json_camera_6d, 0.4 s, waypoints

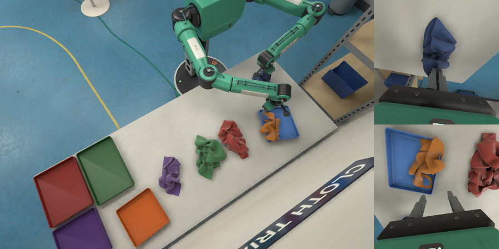R 468 -81 1170, 1 35 94, -85 50 -18, 56. L 524 -356 1339, 36 9 93, -57 -77 30, 4. Base. Camera 2015, -1 -35 -94
{"right": {"position": [0.468, -0.081, 1.170], "rotation": [0.528, 0.793, -0.304, -0.849, 0.499, -0.175], "gripper": 0.056}, "left": {"position": [0.524, -0.356, 1.339], "rotation": [-0.739, 0.635, 0.224, -0.569, -0.767, 0.297], "gripper": 0.004}, "base": [0.000, 0.000, 0.000]}

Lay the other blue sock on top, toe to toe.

{"right": {"position": [0.467, -0.081, 1.170], "rotation": [0.530, 0.791, -0.305, -0.848, 0.500, -0.175], "gripper": 0.056}, "left": {"position": [0.507, -0.341, 1.347], "rotation": [-0.643, 0.642, 0.418, -0.570, -0.766, 0.299], "gripper": 0.000}, "base": [0.000, 0.000, 0.000]}
